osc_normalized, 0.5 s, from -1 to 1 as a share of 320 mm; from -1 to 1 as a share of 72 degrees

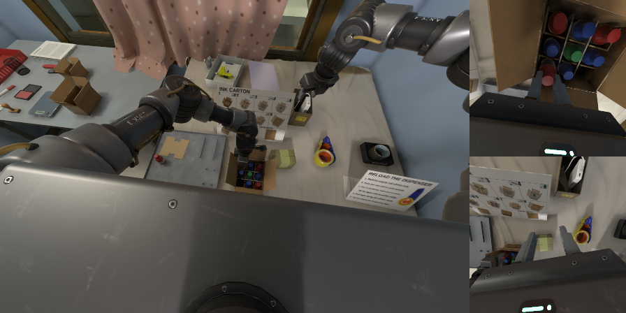R 645 -220 390, 26 0 -97, 31 -95 8, 46. L 425 10 129, -1 0 -100, -100 1 1, 22. Base. Camera 110 8 873, 41 6 -91, 14 -99 0

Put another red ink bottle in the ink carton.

[0.000, 0.000, 0.000, 0.000, 0.000, 0.000, 0.16, -0.001, -0.001, -0.101, 0.000, 0.000, 0.000, 1.00, 0.000, 0.000, 0.000]
